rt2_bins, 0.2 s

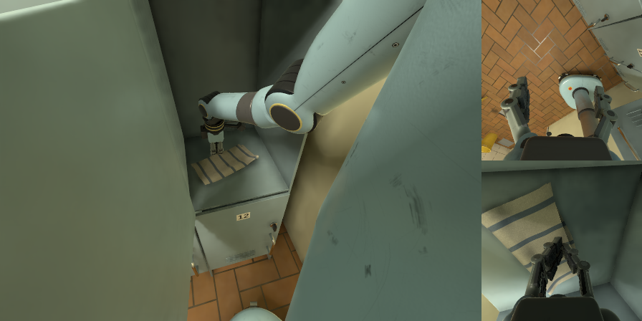R 478 -518 746, 15 -14 -98, 66 -73 20, 0. L 501 241 898, 0 0 -100, 0 -100 0, 104. Camera 112 -71 1261, 35 -62 -70, -87 -50 0

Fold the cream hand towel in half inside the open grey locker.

0 129 131 132 131 129 101 254 128 128 128 128 128 128 0
